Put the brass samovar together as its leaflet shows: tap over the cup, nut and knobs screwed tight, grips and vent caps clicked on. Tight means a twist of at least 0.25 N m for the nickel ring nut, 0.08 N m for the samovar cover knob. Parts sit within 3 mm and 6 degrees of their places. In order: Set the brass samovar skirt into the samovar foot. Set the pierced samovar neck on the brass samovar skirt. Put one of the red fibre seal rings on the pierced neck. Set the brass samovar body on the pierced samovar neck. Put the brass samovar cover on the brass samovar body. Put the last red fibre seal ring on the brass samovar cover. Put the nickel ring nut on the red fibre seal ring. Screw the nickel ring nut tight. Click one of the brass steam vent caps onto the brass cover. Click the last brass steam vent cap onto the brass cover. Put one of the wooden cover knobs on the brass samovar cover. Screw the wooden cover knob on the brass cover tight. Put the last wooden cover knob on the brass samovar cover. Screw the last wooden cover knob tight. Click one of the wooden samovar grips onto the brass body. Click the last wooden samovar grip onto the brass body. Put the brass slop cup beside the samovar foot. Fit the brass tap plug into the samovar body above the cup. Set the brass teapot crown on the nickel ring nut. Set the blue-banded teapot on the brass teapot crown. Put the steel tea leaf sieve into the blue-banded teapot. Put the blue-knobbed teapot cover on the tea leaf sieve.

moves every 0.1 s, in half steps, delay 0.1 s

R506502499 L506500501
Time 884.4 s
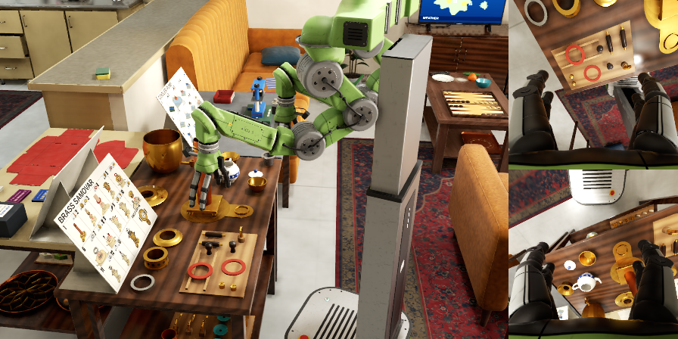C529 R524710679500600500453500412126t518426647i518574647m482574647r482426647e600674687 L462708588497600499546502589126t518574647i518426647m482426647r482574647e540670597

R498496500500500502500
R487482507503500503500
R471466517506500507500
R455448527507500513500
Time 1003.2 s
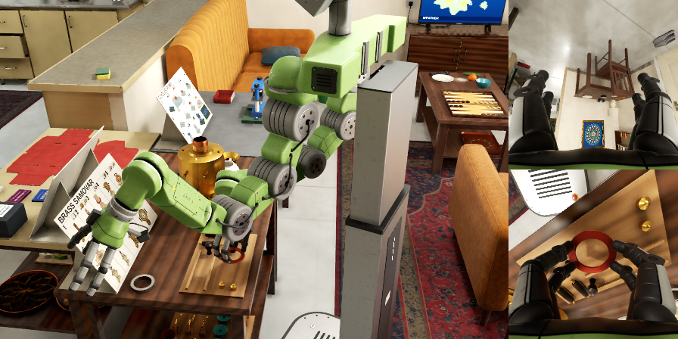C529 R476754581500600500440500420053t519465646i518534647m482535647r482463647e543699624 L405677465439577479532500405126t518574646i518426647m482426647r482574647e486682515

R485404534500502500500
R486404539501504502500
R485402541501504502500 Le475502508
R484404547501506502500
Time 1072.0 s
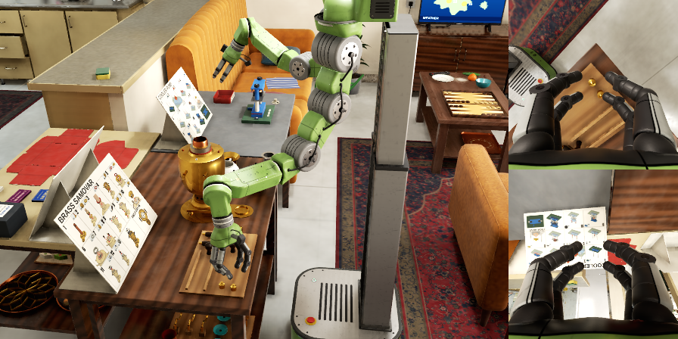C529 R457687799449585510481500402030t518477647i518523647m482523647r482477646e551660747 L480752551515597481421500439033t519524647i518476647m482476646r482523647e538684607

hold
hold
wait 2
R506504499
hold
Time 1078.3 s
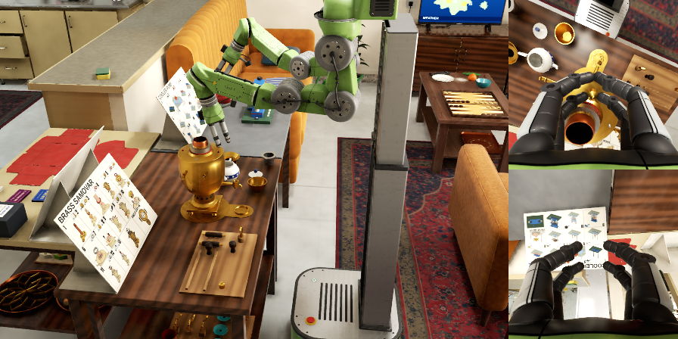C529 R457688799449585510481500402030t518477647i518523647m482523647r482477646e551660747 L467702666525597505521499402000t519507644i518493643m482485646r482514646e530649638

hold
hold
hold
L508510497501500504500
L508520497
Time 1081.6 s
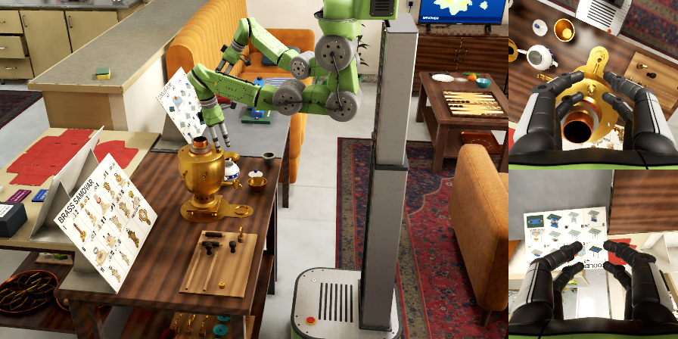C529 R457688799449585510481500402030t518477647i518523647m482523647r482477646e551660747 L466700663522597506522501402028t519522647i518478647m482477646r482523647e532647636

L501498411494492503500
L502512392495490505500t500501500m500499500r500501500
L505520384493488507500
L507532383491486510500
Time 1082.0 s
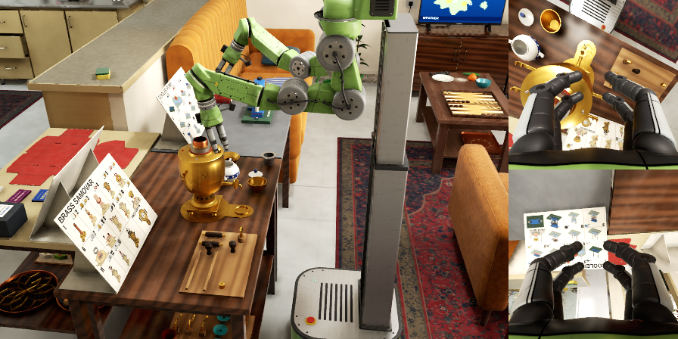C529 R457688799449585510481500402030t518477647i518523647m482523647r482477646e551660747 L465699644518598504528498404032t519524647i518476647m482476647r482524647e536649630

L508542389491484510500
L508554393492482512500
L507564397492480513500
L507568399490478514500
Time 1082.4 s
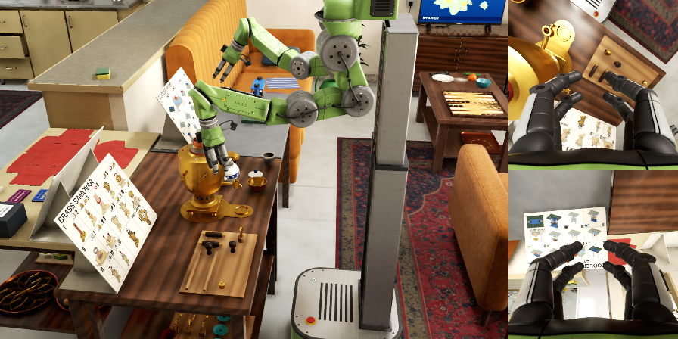C529 R457688799449585510481500402030t518477647i518523647m482523647r482477646e551660747 L466708620511599501540496409032t519524647i518476647m482476647r482524647e541660624

L507568399490478514500
L507568399490480514500
L507568399490480516500
L506566402490480516500
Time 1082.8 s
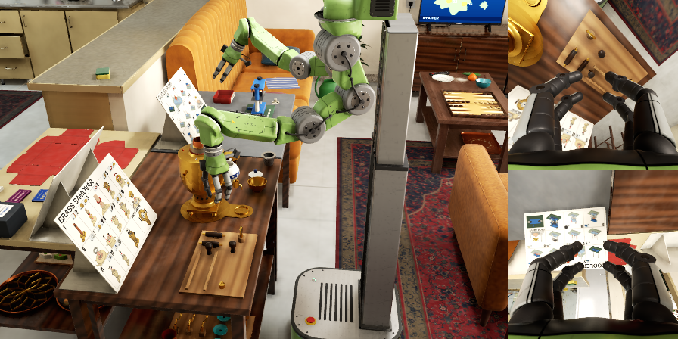C529 R457688799449585510481500402030t518477647i518523647m482523647r482477646e551660747 L467723599502600496555495417032t519524647i518476647m482476647r482524647e545671621

L506568402490480516500
L506568402490480516500
L506566402490478516500
L506564404490478516500
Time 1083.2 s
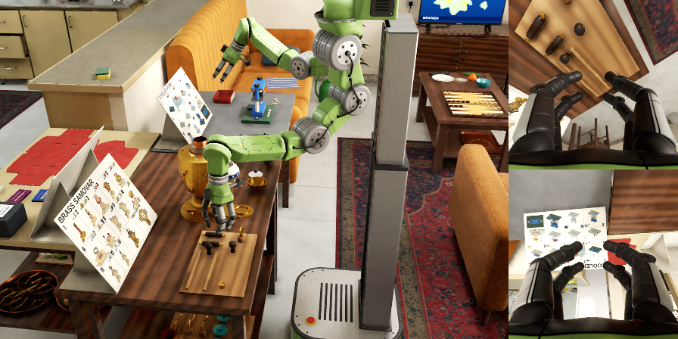C529 R457688799449585510481500402030t518477647i518523647m482523647r482477646e551660747 L468737577493599490568497426032t519524647i518476647m482476647r482524647e546677617

L505560410490482514500
L506552424492484512500
L504540439493486509500
L503528459495492507500
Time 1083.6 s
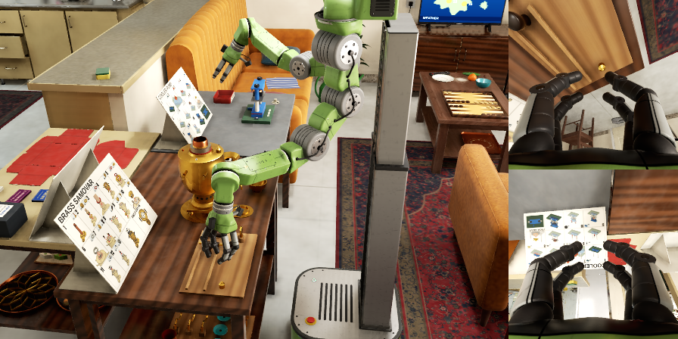C529 R457688799449585510481500402030t518477647i518523647m482523647r482477646e551660747 L469749559487598484577500436032t519524647i518476647m482476647r482524647e544679612

L502516477495496505500
L502508489
L504502497498498502500
hold
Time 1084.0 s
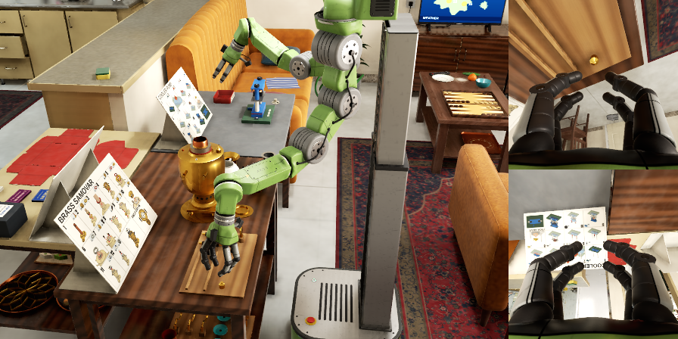C529 R457688799449585510481500402030t518477647i518523647m482523647r482477646e551660747 L468752554485597481579500439032t519524647i518476647m482476647r482524647e544680611

hold
hold
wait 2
L503502504
hold
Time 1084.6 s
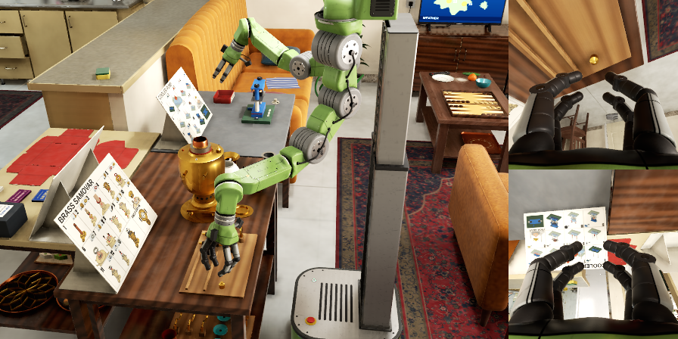C529 R457688799449585510481500402030t518477647i518523647m482523647r482477646e551660747 L468752554485597480579500439032t519524647i518476647m482476647r482524647e544680611

hold
hold
L504518497
L503534495
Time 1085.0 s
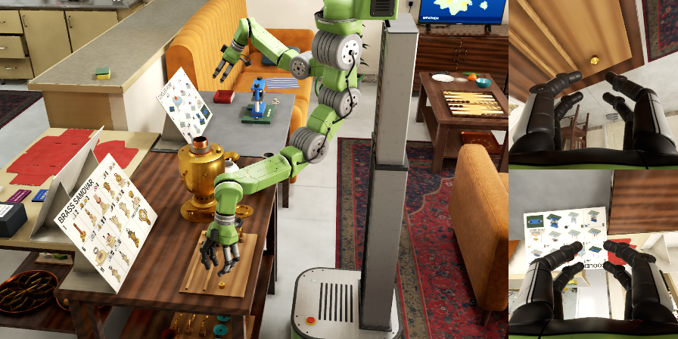C529 R457688799449585510481500402030t518477647i518523647m482523647r482477646e551660747 L468753554485597480579500439032t519524647i518476647m482476647r482524647e544680611

L503542495
L501542496
L504542497
L504538497t500496500i500503500m500503500r500497500
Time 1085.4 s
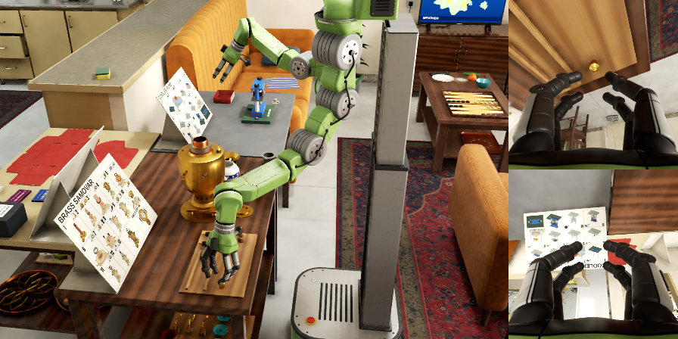C529 R457688799449585510481500402030t518477647i518523647m482523647r482477646e551660747 L468762553485597481579500439032t519524647i518476647m482476647r482524647e542681609

L502530498t500491500i500509500m500508500r500491500
L504522499t500489500i500512500m500512500r500488500
L504510499t500496498i500506498m500506498r500494498
Lt500498500i500502500m500501500r500498500
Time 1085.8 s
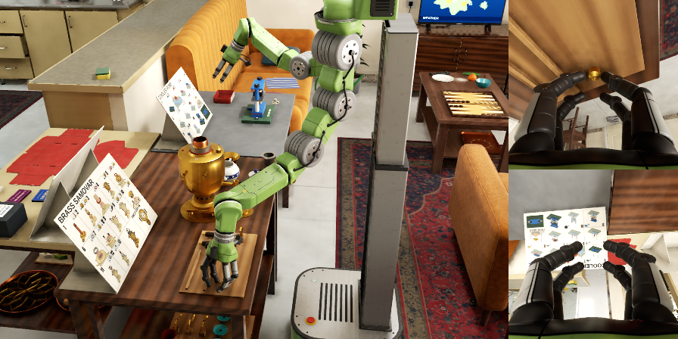C529 R457688799449585510481500402030t518477647i518523647m482523647r482477646e551660747 L468768553485597481579500439015t519515647i518484647m482484647r482515647e540681608

Lt500499500m500501500
Lt500495499i500506499m500505499r500495499
L504500501t500495498i500508497m500507498r500493498
Li500506498m500504499r500495499
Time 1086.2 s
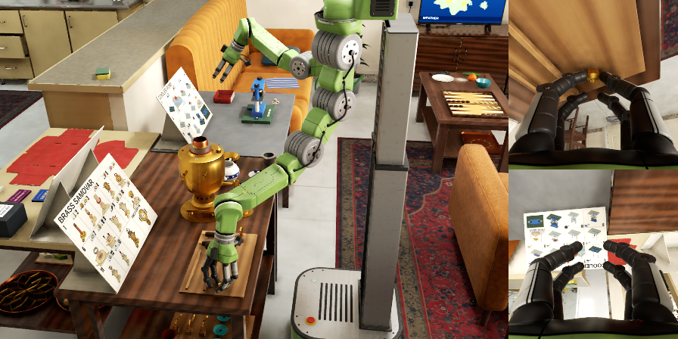C529 R457688799449585510481500402030t518477647i518523647m482523647r482477646e551660747 L468768553485597480579500439014t519515647i518484647m482488646r482512646e540681608

Li500507498
Lm500501500r500499500
L504498499t500495498r500499499
L504484499
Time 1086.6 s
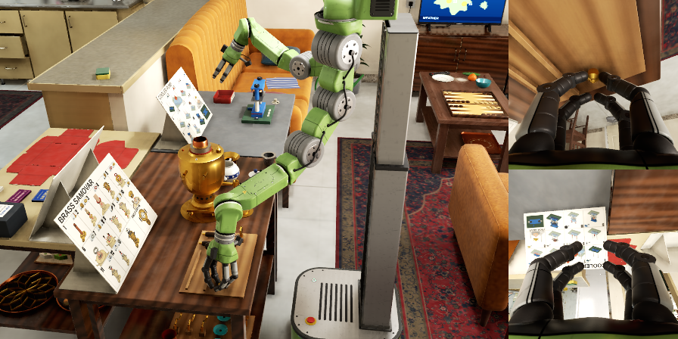C529 R457688799449585510481500402030t518477647i518523647m482523647r482477646e551660747 L467768553485597480579500439014t519514647i518485647m482491645r482509645e540681608

L504468501i500508497r500499499
L504458510502504500500m500501500
L497452521502508500500t500495498i500509497m500502499r500499500
L489448544500514500500t500494498i500510497m500503499r500498500
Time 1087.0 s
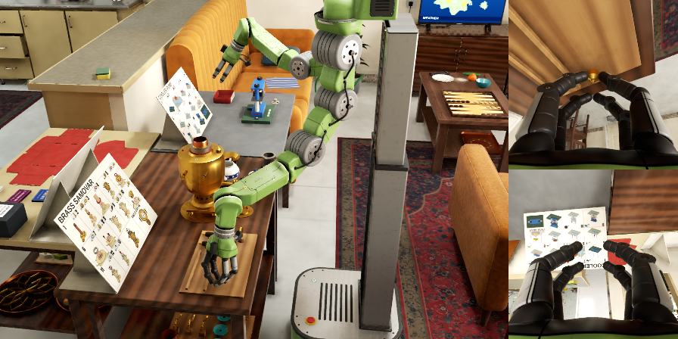C529 R457688799449585510481500402030t518477647i518523647m482523647r482477646e551660747 L467760554484597481578500438014t519514646i518485647m482492645r482508644e543681610

L481446568500520500500t500493498i500511496m500503499r500497499e485496519
L475444583502524500500t500492497i500512495m500504498r500496498e481496519
L474442589502526498500t500491497m500504498r500495498
L473440592502528498500r500496498
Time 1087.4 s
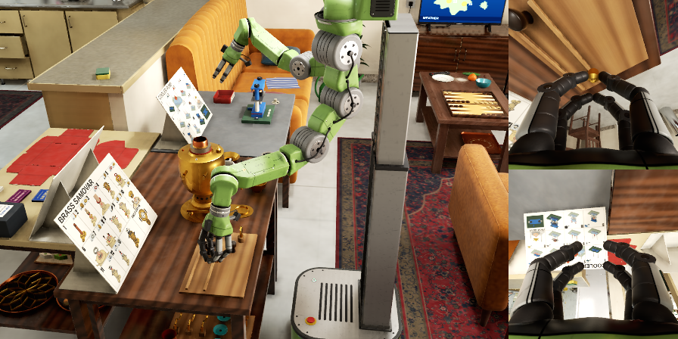C529 R457688799449585510481500402030t518477647i518523647m482523647r482477646e551660747 L462748569482597483568500426013t519514647i518486647m482493644r482506644e546680617

L473440592502528500500
L473440592502528500500
L473440592502528500500
L471440592502528500500
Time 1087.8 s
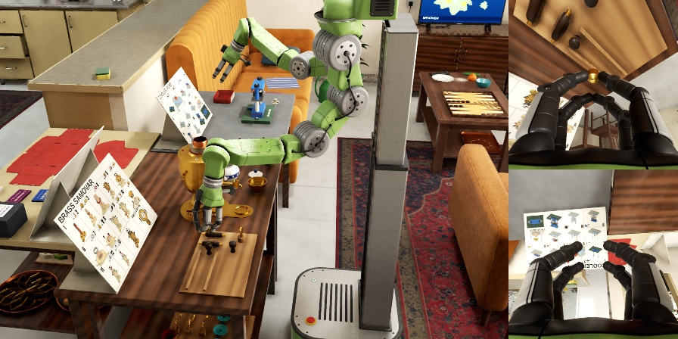C529 R457688799449585510481500402030t518477647i518523647m482523647r482477646e551660747 L454734589479597487551500414013t519514647i518485647m482493644r482506644e546677621

L473440594502530498500
L473440594502528498500
L473440594504528499500
L473440592504528499500
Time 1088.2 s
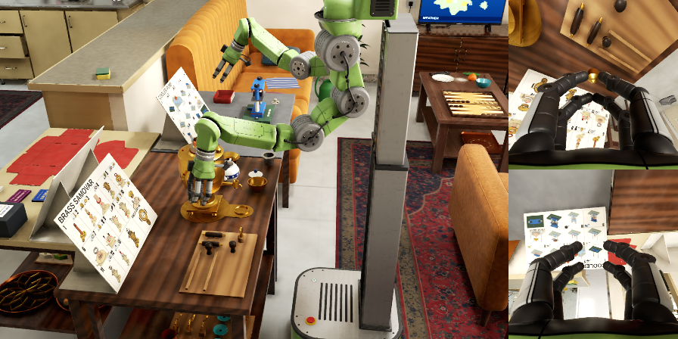C529 R457688799449585510481500402030t518477647i518523647m482523647r482477646e551660747 L447720609478597492532499405013t519514647i518485647m482493644r482506644e541673624

L473440592502530500500
L473440592502530500500
L473440592502528500500
L473438592502528498500
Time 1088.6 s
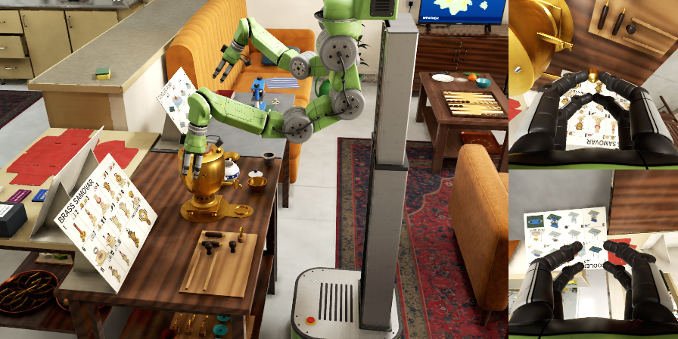C529 R457688799449585510481500402030t518477647i518523647m482523647r482477646e551660747 L440707630477597497510500401013t519514647i518485647m482493644r482506644e533667628

L475440591502528498500
L475440591502528500500
L476440589502528500500
L478448587502530500500
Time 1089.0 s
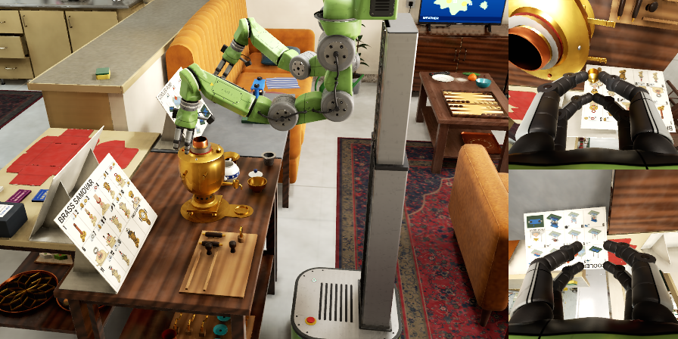C529 R457688799449585510481500402030t518477647i518523647m482523647r482477646e551660747 L433693650478597502489500401013t519514647i518485647m482493644r482506644e522657635

L482466584502532502500
L489500569502532502500
L496534551502532502500
L503554530503526504500
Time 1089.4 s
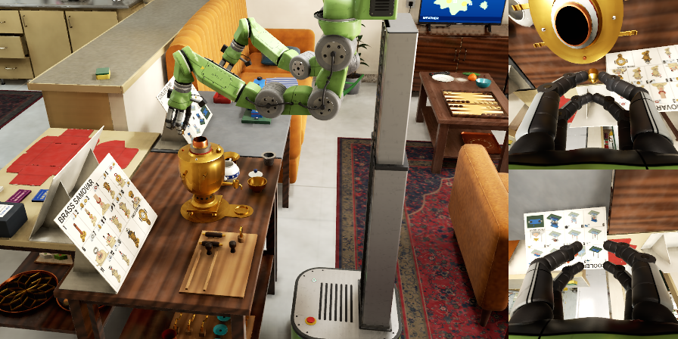C529 R457688799449585510481500402030t518477647i518523647m482523647r482477646e552660747 L428689667479597508466501406013t519514647i518485647m482493644r482506644e516654641

L508560511501520504500
Re468492515 L512548500501514504500e474524504
L510530498
L508514497502502502500
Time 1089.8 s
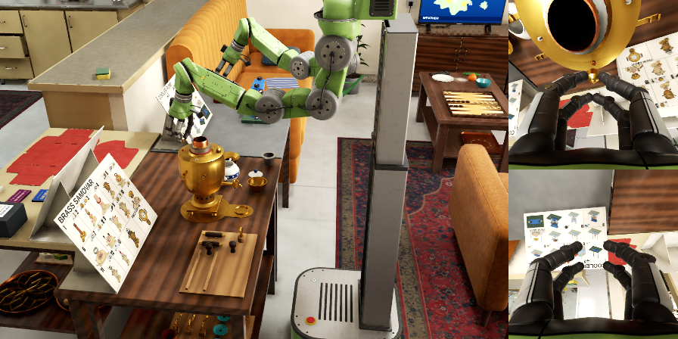C529 R457688799449585510481500402030t518477647i518523647m482523647r482477646e552660747 L428700671478597511453500411013t519514647i518485647m482493644r482506644e518660641

hold
hold
hold
hold
hold
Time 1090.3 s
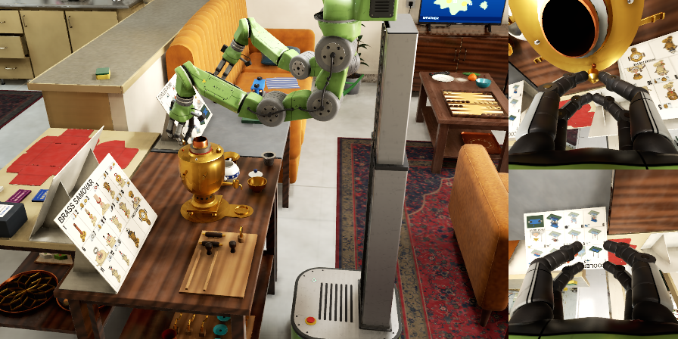C529 R457688799449585510481500402030t518477647i518523647m482523647r482477646e552660747 L428701671478597512453500412013t519514647i518485647m482493644r482506644e518661641

hold
hold
L505502495
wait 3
L506512499
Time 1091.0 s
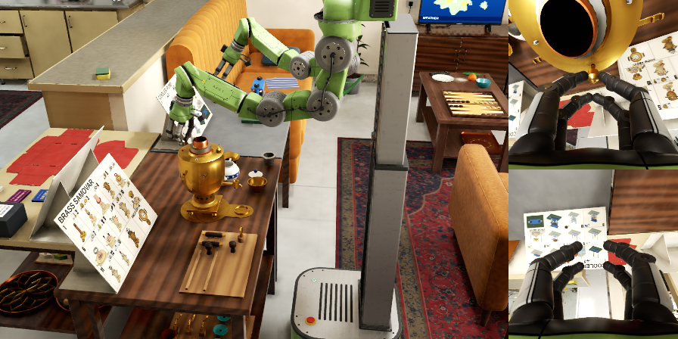C529 R457688799449585510481500402030t518477647i518523647m482523647r482477646e552660747 L428701670478597512453500412013t519514647i518485647m482493644r482506644e518661641

L506522499500500502500
L504524497
L504522497500500502500
L506518497
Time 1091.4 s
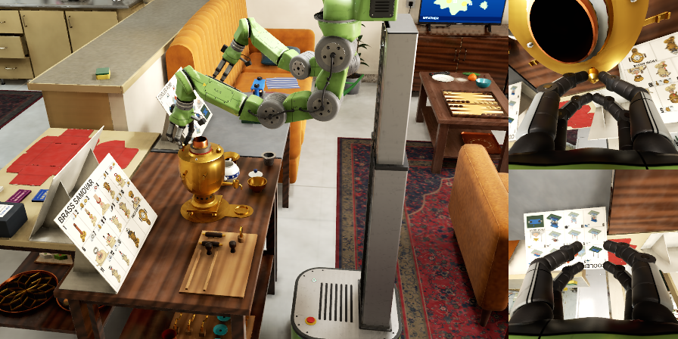C529 R457688799449585510481500402030t518477647i518523647m482523647r482477646e552660747 L427705670477597512453500412013t519514647i518485647m482493644r482506644e519663640

L506514497
L506508497
hold
hold
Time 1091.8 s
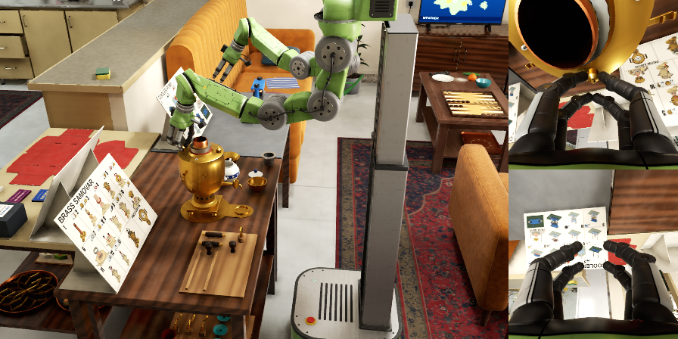C529 R457688799449585510481500402030t518477647i518523647m482523647r482477646e552660747 L427707670477597512453500412013t519514647i518485647m482493644r482506644e519664640

L506502497500500502500t500488495i500518493m500509496r500491496
L506502497502500502500t500485493i500522490m500513493r500487493
L506506497t500484493i500524490m500514493r500486493
L506510497i500523490
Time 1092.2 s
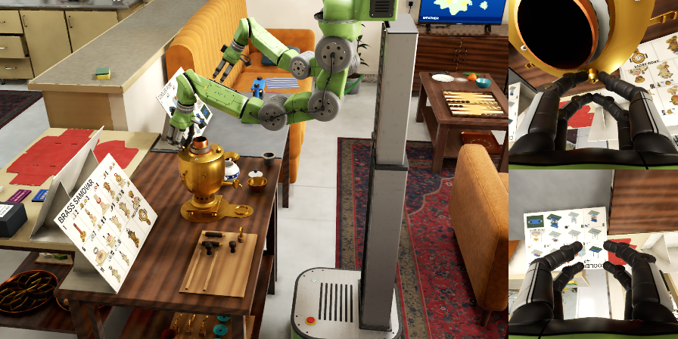C529 R457688799449585510481500402030t518477647i518523647m482523647r482477646e552660747 L427707670476596513453500412012t519513646i518485646m482494643r482505643e520664640

L506514497
L506516497
L506516497
hold
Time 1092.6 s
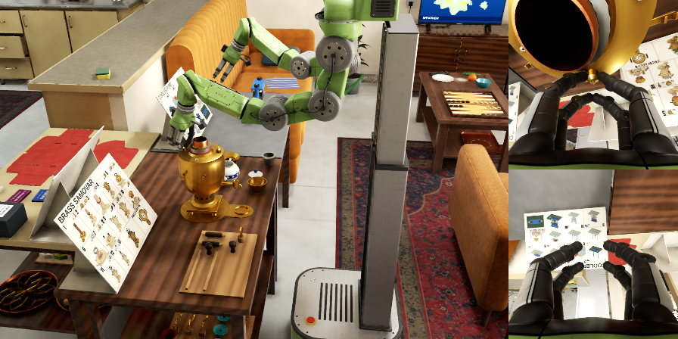C529 R457688799449585510481500402030t518477647i518523647m482523647r482477646e551660747 L427707670476596513453500412012t519513646i518485646m482494643r482505643e520664640

L506514497
hold
Lt500488495i500518493m500510495r500490495
L506506497t500496498i500506498m500504498r500496498
L506500497t500501500i500499500m500499500r500501500
L506500497t500501500i500499500m500499500r500501500
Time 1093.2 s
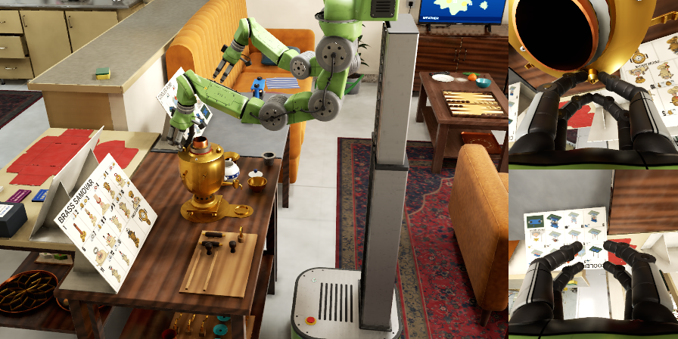C529 R457688799449585510481500402030t518477647i518523647m482523647r482477646e551660747 L427707670476596513453500412014t519514646i518484647m482493644r482506643e519664640

L506498497t500502500i500499500m500498500r500502500
R508500497 L510482496t500502500i500499500m500498500r500502500
L511466494t500505500i500495500m500493501r500507501
L509456482500498500500t500506500i500494500m500490502r500511502
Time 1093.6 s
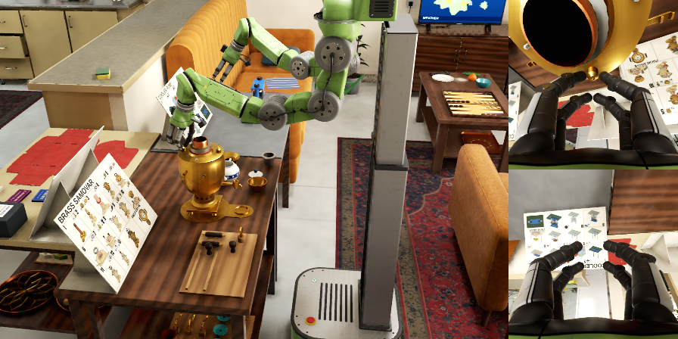C529 R457688799449585510481500402030t518477647i518523647m482523647r482477646e552660747 L428703670476596513453500412020t519517646i518481647m482490644r482509644e520663640

L507456466500494498500t500502500i500499500m500493502r500508502
L498470438501486494500t500505500i500496500m500490502r500510502
L489490409503478491500t500507500i500495499m500490501r500510501
L490506390503472491500i500495500
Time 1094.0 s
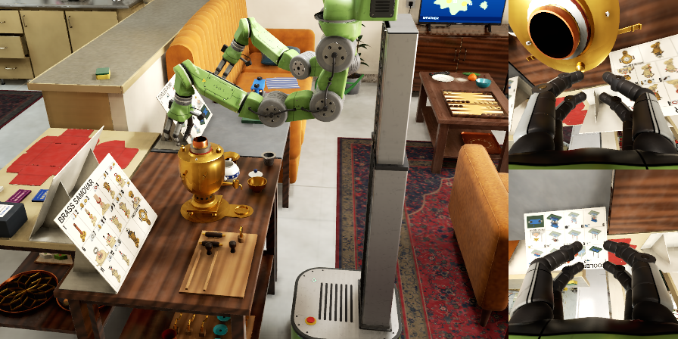C529 R457688799449585510481500402030t518477647i518523647m482523647r482477646e552660747 L426696657478597511462502407032t519524646i518476647m482478646r482522646e518659636

L501520384502468489500i500497500r500505500
L518540391502462489500m500498500
L532560403500460490500
L543576416498458490500
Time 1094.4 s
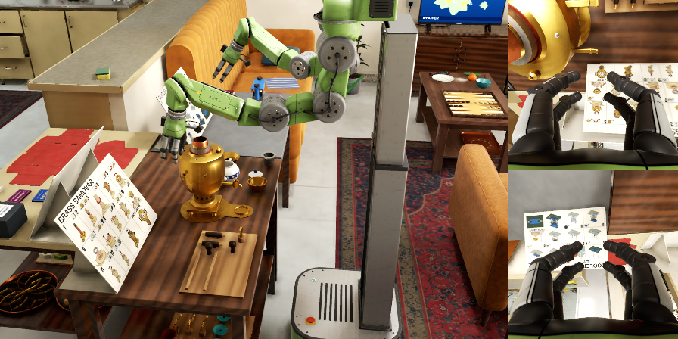C529 R457687799449585510481500402030t518477647i518523647m482523647r482477646e552660747 L429704634483598508489506401038t519527646i518474647m482474646r482526646e520661627

L548582421498458490500
L550584425498460490500
L548584425498460490500
L548584423498458490500
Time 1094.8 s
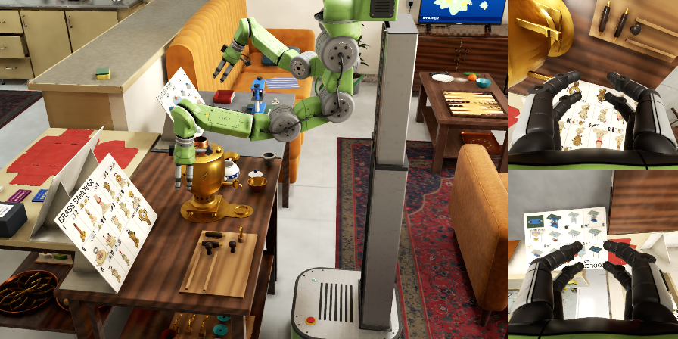C529 R457688799449585510481500402030t518477647i518523647m482523647r482477646e552660747 L439722618489599503520505402038t519527646i518474647m482474646r482526646e527668623

L548582423498458490500
L549580427500460490500
L545574432498464490500
L539562443499470492500
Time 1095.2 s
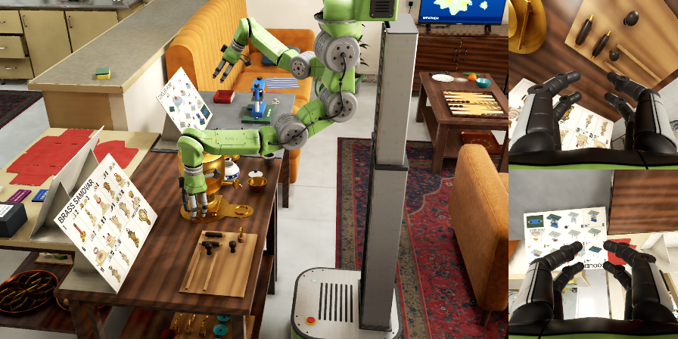C529 R457687799449585510481500402030t518477647i518523647m482523647r482477646e552660747 L448740602497600501549503413038t519527646i518474647m482474646r482526646e531672618

L531548456499476496500
L521532470498484498500
L515520481498490498500
L511508492
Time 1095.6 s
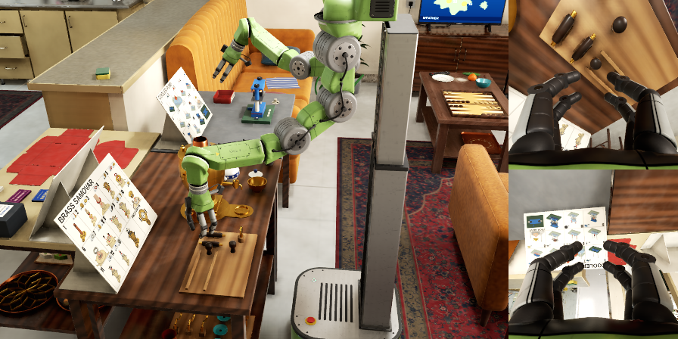C529 R457687799449585510481500402030t518477647i518523647m482523647r482477646e552660747 L453747594500600500560501420038t519527646i518474647m482474646r482526646e531674616

L508502499500498500500
hold
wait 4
L504502501
L505502503
